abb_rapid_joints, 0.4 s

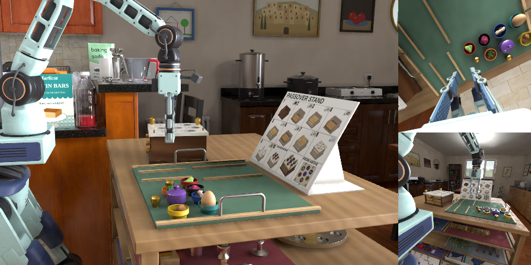R joints 17 23 -10 101 5 57 -17, 467 -201 163, 0 1 -100, -21 -98 -1, 35. Torso joints 376. Base. Camera 283 -1374 376, 22 96 -17, 97 -23 1
MoveAbsJ [16.9,23.2,-10.0,100.8,5.0,56.5,-16.7], vmax, fine, tool0;
g_MoveTo 34.9;
Set_torso [376.4];
Set_base [0.0,0.0,0.0];

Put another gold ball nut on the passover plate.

MoveAbsJ [31.4,28.1,-7.0,100.0,4.2,52.4,-50.6], vmax, fine, tool0;
